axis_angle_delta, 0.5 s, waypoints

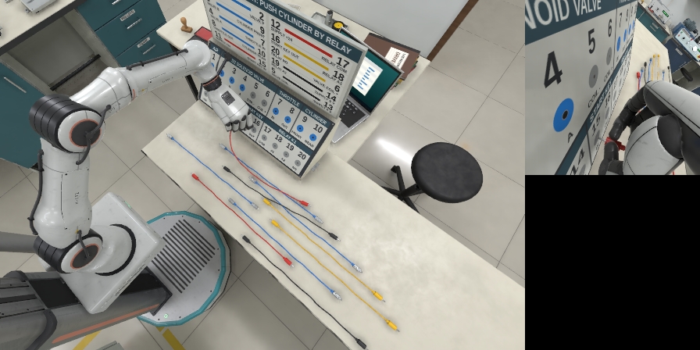R 698 -22 73, -7 0 -100, -3 -100 0, 0, tips 25 53 154, 26 79 156, 9 65 88, -14 61 79, -32 59 72. Base. Camera 381 -460 892, 24 26 -93, 64 -76 -5

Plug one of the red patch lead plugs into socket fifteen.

position: 0.3 0.0 -0.1; thumb: 0.1 1.0 -0.5; index: 0.2 -1.0 -0.5; middle: 0.0 0.0 0.0; ring: 0.0 0.1 -0.1; little: 0.1 0.0 0.0
base: 0.0 0.0 0.0
